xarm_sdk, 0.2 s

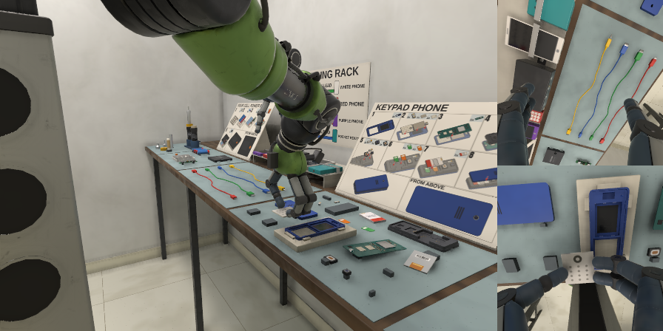R 335 -82 45, 0 0 -100, -24 -97 0, 31, tips 0 -24 129, 12 24 130, -12 24 131. L 637 238 187, 0 0 -100, -100 0 0, 126, tips 0 75 145, 12 -74 147, -12 -74 147. Base. Camera -132 -477 280, 66 72 -21, 74 -68 -2
right.set_servo_cartesian([334.7, -82.5, 44.9, -179.9, 0.2, -13.9])
right.set_gripper_position(207)
right.move_thumb(0.0, -24.1, 128.5)
right.move_index(11.5, 23.7, 130.5)
right.move_middle(-11.5, 23.6, 130.6)
left.set_servo_cartesian([637.4, 238.2, 186.7, 179.9, 0.0, -90.0])
left.set_gripper_position(850)
left.move_thumb(0.0, 75.2, 145.4)
left.move_index(11.5, -74.1, 146.5)
left.move_middle(-11.5, -74.1, 146.5)
base.move(0.0, 0.0, 0.0)

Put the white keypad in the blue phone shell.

right.set_servo_cartesian([333.5, -95.9, 43.9, -180.0, -0.1, -14.2])
right.set_gripper_position(106)
right.move_thumb(0.0, -21.9, 127.6)
right.move_index(11.5, 21.3, 129.8)
right.move_middle(-11.5, 21.2, 129.9)
left.set_servo_cartesian([637.7, 238.3, 186.5, 179.8, 0.0, -90.0])
base.move(-0.2, 0.1, 0.0)
